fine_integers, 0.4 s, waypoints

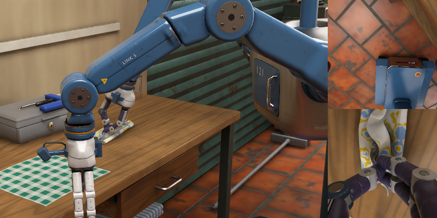R 537 -335 41, 30 -21 -93, -80 48 -37, 0, tips 0 -4 146, 12 1 147, -12 1 147. L 660 225 70, 0 0 -100, 0 -100 0, 126, tips 0 75 145, 12 -74 147, -12 -74 147. Camera 717 1201 567, -21 -93 -29, -98 22 1
53739,-33546,4070,-14388,25575,-5051,0,0,-445,14585,1152,121,14722,-1151,80,14709,65977,22528,7003,-31410,-13,-11,12610,0,7515,14544,1151,-7409,14653,-1151,-7409,14653

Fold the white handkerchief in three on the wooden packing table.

53867,-33323,5403,-15049,26655,-2356,38,0,472,14161,1151,-657,14380,-1152,-637,14360,66019,22531,7011,-31408,-14,-37,12610,0,7515,14544,1151,-7409,14652,-1152,-7409,14653
